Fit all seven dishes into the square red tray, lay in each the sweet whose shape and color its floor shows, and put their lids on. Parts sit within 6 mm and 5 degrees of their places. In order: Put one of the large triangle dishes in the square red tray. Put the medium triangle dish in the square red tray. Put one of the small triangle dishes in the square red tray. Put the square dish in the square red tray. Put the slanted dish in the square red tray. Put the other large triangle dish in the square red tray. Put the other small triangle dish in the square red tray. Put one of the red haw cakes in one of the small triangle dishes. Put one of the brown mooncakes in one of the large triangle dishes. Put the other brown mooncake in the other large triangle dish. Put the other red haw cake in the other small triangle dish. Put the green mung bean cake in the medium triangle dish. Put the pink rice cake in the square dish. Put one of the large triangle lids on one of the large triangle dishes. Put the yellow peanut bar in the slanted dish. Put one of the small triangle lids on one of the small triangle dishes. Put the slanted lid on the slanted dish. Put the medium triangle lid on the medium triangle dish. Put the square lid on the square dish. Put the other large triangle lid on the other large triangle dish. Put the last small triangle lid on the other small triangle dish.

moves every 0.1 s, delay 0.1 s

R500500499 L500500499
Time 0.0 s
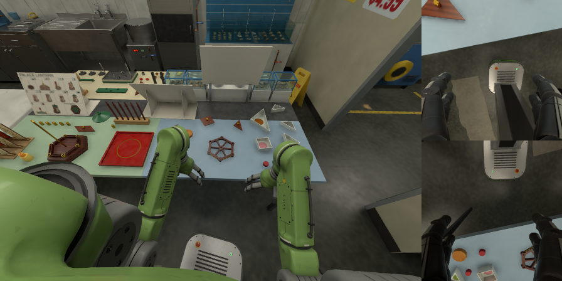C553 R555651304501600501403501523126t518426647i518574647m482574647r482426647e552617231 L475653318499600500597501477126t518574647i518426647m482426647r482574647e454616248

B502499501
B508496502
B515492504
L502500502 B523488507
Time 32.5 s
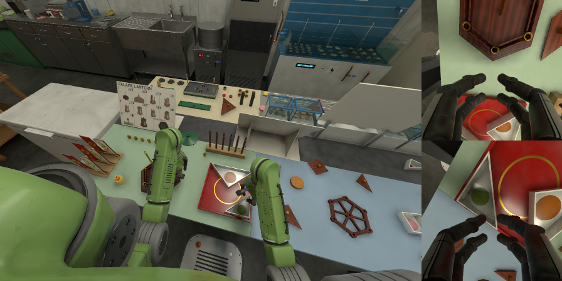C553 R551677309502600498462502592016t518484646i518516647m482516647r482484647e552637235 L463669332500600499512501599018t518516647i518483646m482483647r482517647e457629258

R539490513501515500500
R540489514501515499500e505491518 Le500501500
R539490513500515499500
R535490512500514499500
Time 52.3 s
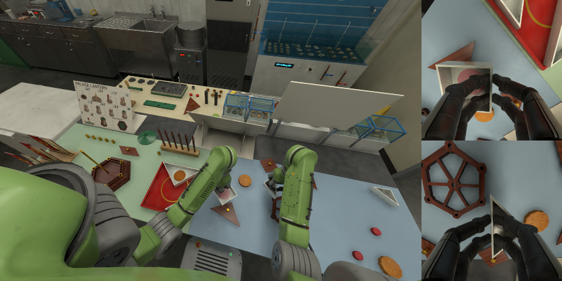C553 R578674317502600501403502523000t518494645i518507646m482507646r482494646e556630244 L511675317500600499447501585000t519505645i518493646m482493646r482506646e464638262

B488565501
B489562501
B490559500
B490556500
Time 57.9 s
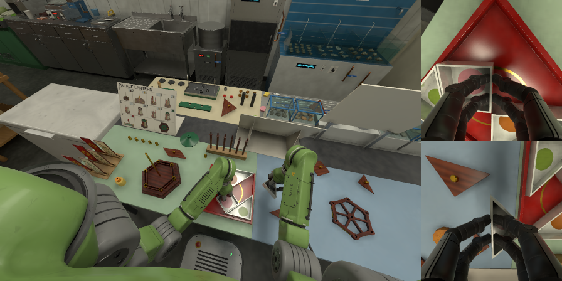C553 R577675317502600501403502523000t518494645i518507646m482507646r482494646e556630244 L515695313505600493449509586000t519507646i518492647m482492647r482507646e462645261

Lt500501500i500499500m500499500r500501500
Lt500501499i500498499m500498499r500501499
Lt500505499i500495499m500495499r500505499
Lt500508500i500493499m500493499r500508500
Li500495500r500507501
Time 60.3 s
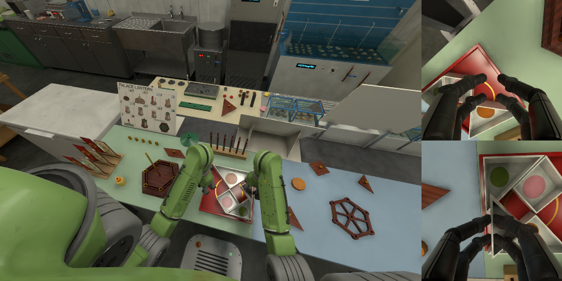C553 R548677315503600500403503523000t518494645i518507646m482507646r482494646e552634239 L489671315504600496437505577016t519516647i518484646m482484646r482516646e455635252

R484505500 L462485502502494502500
R485506501 L463485502501495503500
R487506501 L467486502501495502500
R489505501 L471488502501495502500
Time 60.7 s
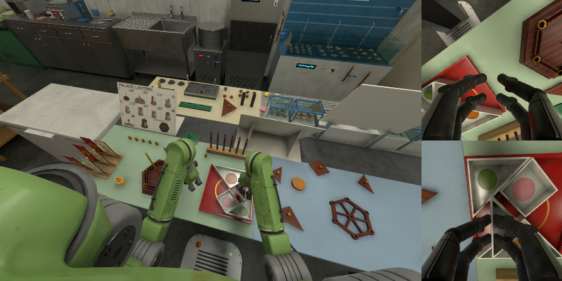C553 R541680315503600500403503523000t518494645i518507646m482507646r482494646e551635240 L474665316502600499431502572016t518516647i518484646m482484646r482516646e454629247

R493504501 L478491501
R495502500 L486494500500498501500
L494497500
L498498500
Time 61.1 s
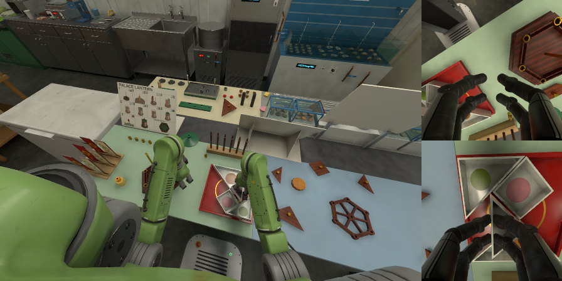C553 R539681316503600500403503523000t518494645i518507646m482507646r482494646e551636240 L467662317501600499428502569016t518516647i518484646m482484646r482516646e455627246

hold
Le498486493
Le498486493
Le498486493
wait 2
R500501500500500502500
R499503501501500503500
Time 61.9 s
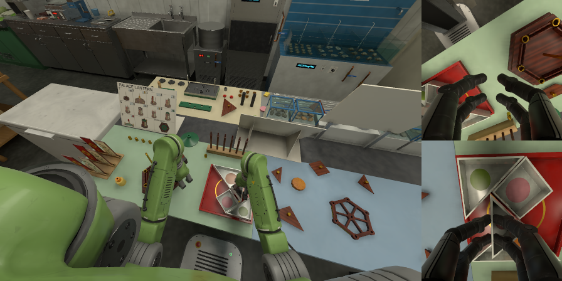C553 R539681316502600500403502523000t518494645i518507646m482507646r482494646e551636240 L467662317501600499428501569016t518516647i518484646m482484646r482516646e455627246

R500506501501500503500
R500509500
R500511499
R500511499
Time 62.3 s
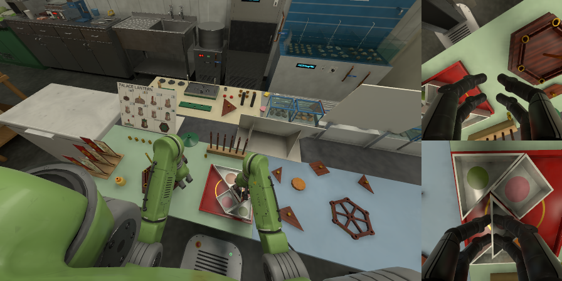C553 R539685316499600501403499523000t518494645i518507646m482507646r482494646e551638240 L467662317501600499428501569016t519516647i518484646m482484646r482516646e455627246

R500511499
R500511499
R500511499
R500510499m500459466r500541468
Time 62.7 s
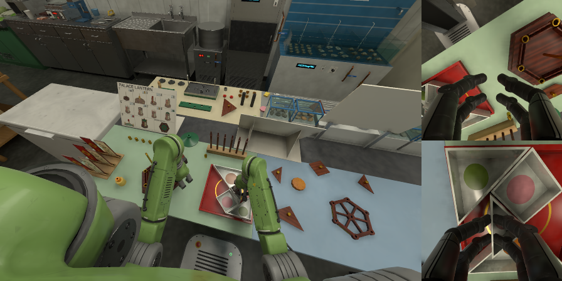C553 R539690316499600501403499523000t518494645i518507646m482507646r482494646e551639239 L467662317501600499428501569016t518516647i518484646m482484646r482516646e455627246

R500508499
R500505499
hold
hold
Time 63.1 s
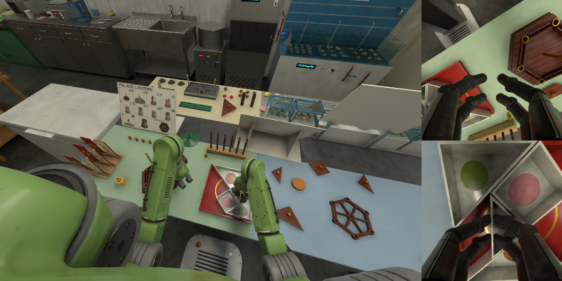C553 R539693317499600501403499523000t518494645i518507646m482507646r482494646e551640239 L467662317501600499428501569016t518516647i518484646m482484646r482516646e455627246

hold
R500500498t500514492i500475486m500476486r500524487
Rt500499500i500499500m500499500r500501500
Ri500501500m500501500r500499500
R500500499t500499500i500502500m500501500r500499500
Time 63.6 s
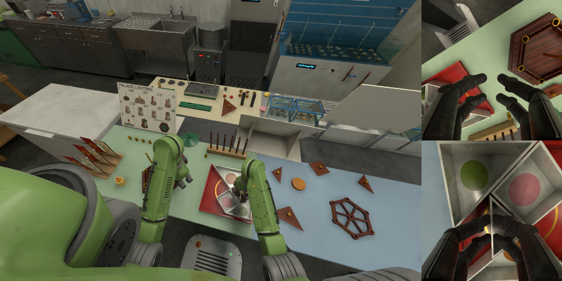C553 R539693316499600501403499523001t518492646i518509647m482509646r482492647e551640239 L467662317501600499428501569016t518516647i518484646m482484646r482516646e455627246

Rt500499499i500501499m500501499r500499499
Rt500498499i500502499m500502499r500498499
Ri500502500
Ri500502500m500502500r500498500
Ri500502500r500497500
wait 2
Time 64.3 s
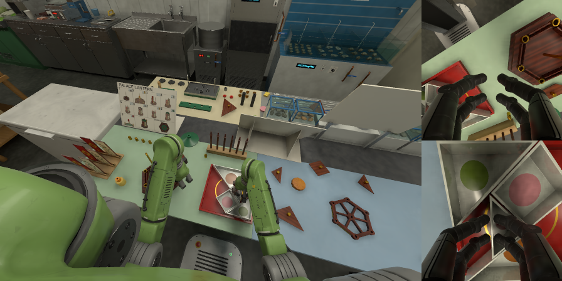C553 R539693316499600501403499523005t518490645i518511646m482511646r482489646e551640239 L467662317501600499428501569016t518516647i518484646m482484646r482516646e455627246

hold
R500495499t500500501i500502501
R500490499
R500482499t500499501i500501501
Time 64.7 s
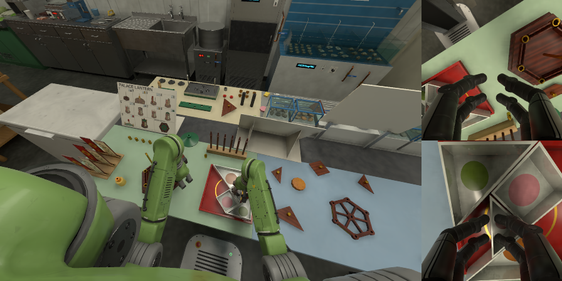C553 R539691316499600501403499523007t518490646i518513646m482511646r482488646e551640239 L467662317501600499428501569016t518516647i518484646m482484646r482516646e455627246

R501476498t500498501m500501501r500500501
R505471495
R511469491m500501501
R519469486t500499500
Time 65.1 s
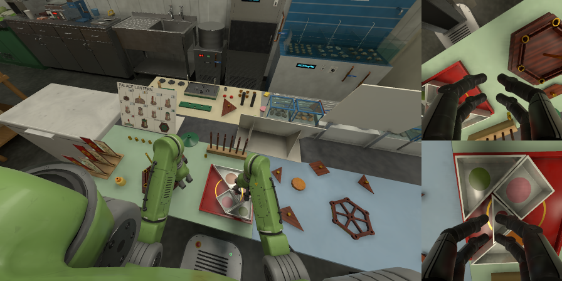C553 R541680314499600502403498523009t518488646i518513647m482512647r482487647e552636238 L467662317501600499428501569016t519516647i518484646m482484646r482516646e455627246

R525470481500500499500
R529471478
R530472477499500498500r500499500
R527474479
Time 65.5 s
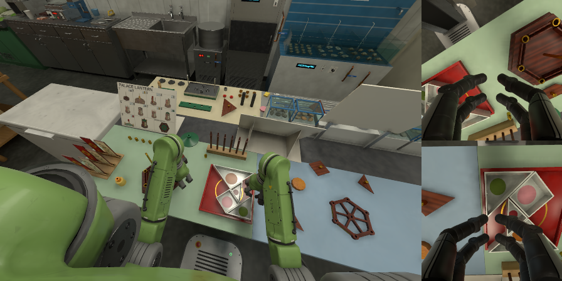C553 R552668307500600502403499523010t518487646i518513647m482513647r482487647e552630231 L467662317501600499428501569016t519516647i518484646m482484646r482516646e455627246

R523478482
R517484487 L500500499
R511490491
R505496495e499490495
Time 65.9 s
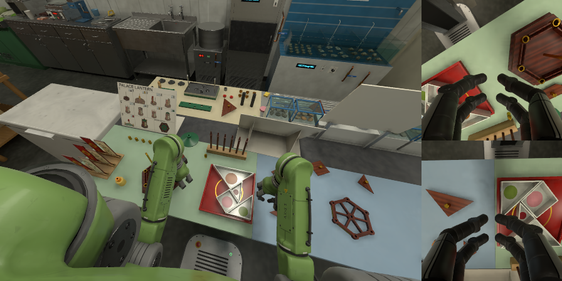C553 R560660301500600502403500523010t518487646i518513647m482513647r482487647e552624227 L467662317501600499428501569016t518516647i518484646m482484646r482516646e455627246

R502499497e500493497
R501500499500500499500e500497499
hold
hold
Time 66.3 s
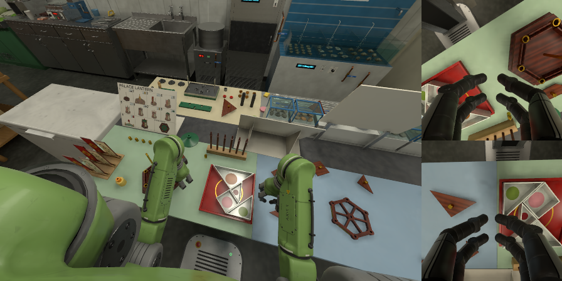C553 R560661300501600501403501523010t518487646i518513647m482513647r482487647e552623226 L467663317501600499428501569016t518516647i518484646m482484646r482516646e455627246

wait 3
B500497500
B499494500
B499491500
B499489500
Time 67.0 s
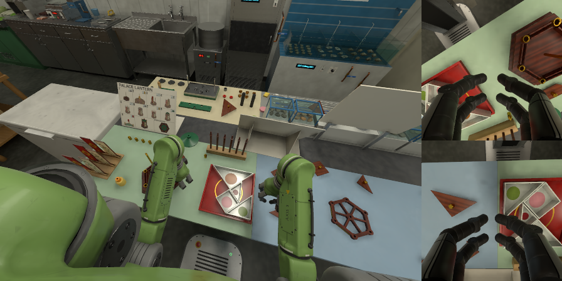C553 R561661300501600501403501523010t518487646i518513647m482513647r482487647e553623226 L467663317501600499428501569016t519516647i518484646m482484646r482516646e456627246

B498485500
B498482500
B498479500
B497477500
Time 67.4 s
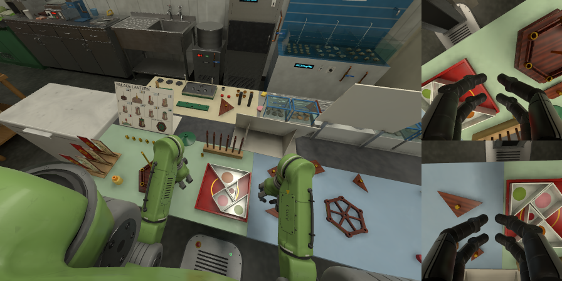C553 R561661300501600501403501523010t518487646i518513647m482513647r482487647e553623226 L467663317501600499428501569016t519516647i518484646m482484646r482516646e456627246

B496474500
B496471500
B497468500
B496465500
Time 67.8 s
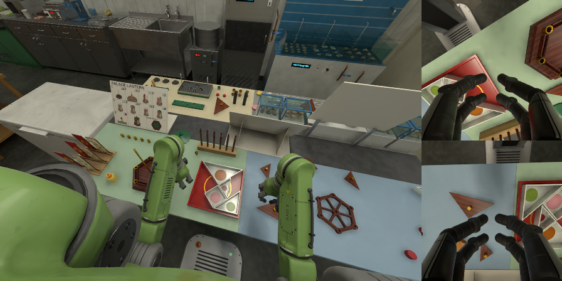C553 R561661300501600501403501523010t518487646i518513647m482513647r482487647e554623225 L467663317501600499428501569016t519516647i518484646m482484646r482516646e457627246

B496462500
B495460500
B495458499
B494456499
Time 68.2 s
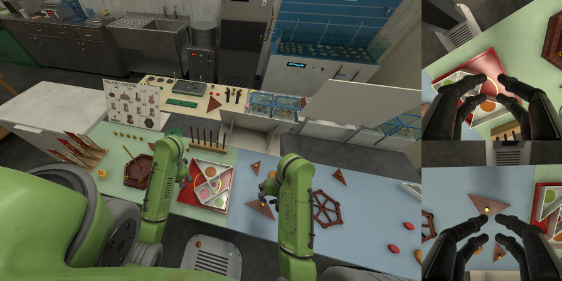C553 R560661300501600501403501523010t518487646i518513647m482513647r482487647e554623225 L467663317501600499428501569016t519516647i518484646m482484646r482516646e457627245

B495453500
B494451500
B494448500
B494446500
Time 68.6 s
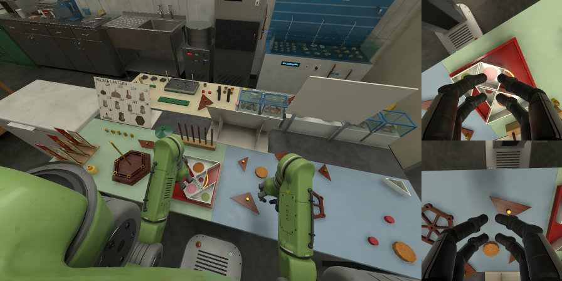C553 R561661300501600501403501523010t518487646i518513647m482513647r482487647e555623225 L467663317501600499428501569016t518516647i518484646m482484646r482516646e458627245

B494444500
B493442500
B493441500
R500499499 B493439500
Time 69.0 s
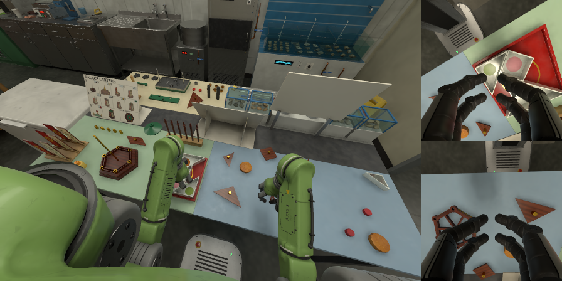C553 R560661300501600501403501523010t518487646i518513647m482513647r482487647e555623225 L467663317501600499428501569016t518516647i518484646m482484646r482516646e458627245

B492437499
B492436499
B492434500
B492433500
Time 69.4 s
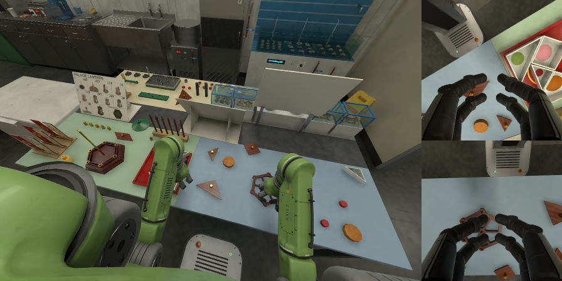C553 R560661301501600501403501523010t518487646i518513647m482513647r482487647e555623225 L467663317501600499428501569016t518516647i518484646m482484646r482516646e458627245

B492431500
B492431500
B492430500
B492430499
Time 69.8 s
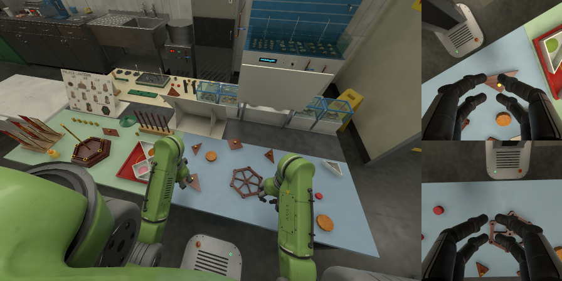C553 R560661301501600501403501523010t518487646i518513647m482513647r482487647e555623225 L467663317501600499428501569016t518516647i518484646m482484646r482516646e458627245

B492429499
B491428500
B491427500
B491427500
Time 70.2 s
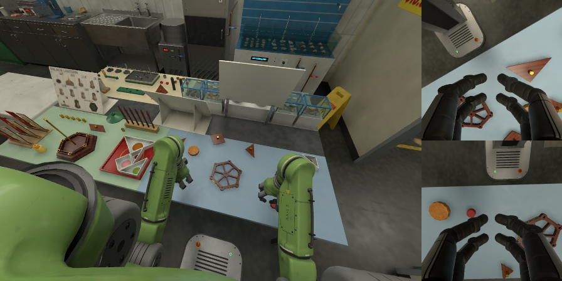C553 R560661300501600501403501523010t518487646i518513647m482513647r482487647e555623225 L467663317501600499428501569016t518516647i518484646m482484646r482516646e459627245

B491427500
B491427500
B492427499
B492428499
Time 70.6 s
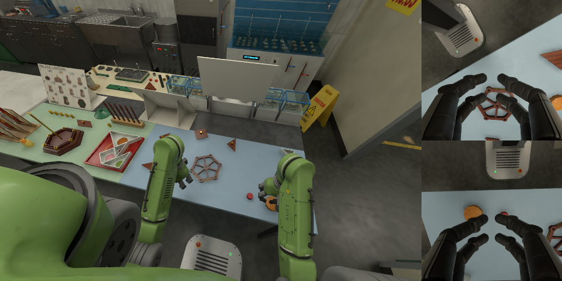C553 R560661301501600501403501523010t518487646i518513647m482513647r482487647e552623226 L467663317501600499428501569016t519516647i518484646m482484646r482516646e455627246

B492428500
B491428500
B491428500
B492429500
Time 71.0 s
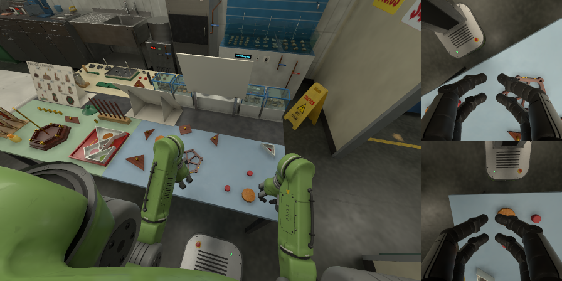C553 R560661300501600501403501523010t518487646i518513647m482513647r482487647e555623224 L467663317501600499428501569016t518516647i518484646m482484646r482516646e458627245

B492431500
B492432499
B492432499
B492433500
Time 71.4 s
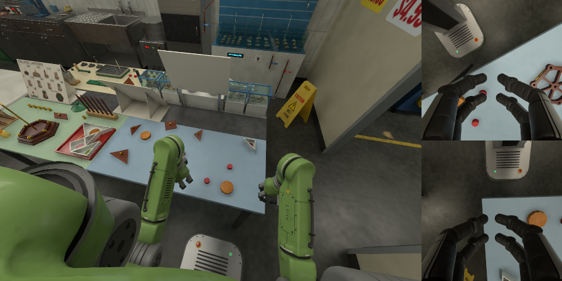C553 R560661301501600502403501523010t518487646i518513647m482513647r482487647e555623225 L467663317501600499428501569016t518516647i518484646m482484646r482516646e458627245

B492435500
B492437500
B493438500
B493439500
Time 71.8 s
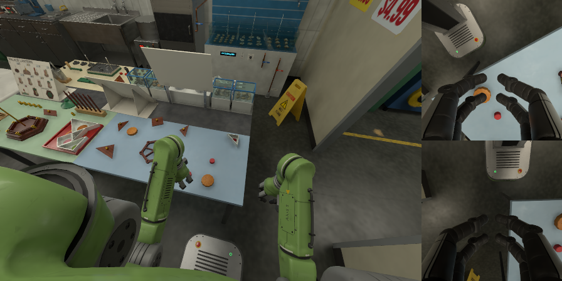C553 R560661301501600501403501523010t518487646i518513647m482513647r482487647e554623225 L467663317501600499428501569016t518516647i518484646m482484646r482516646e457627245

B493441500
B493443500
B494445499
B494447499
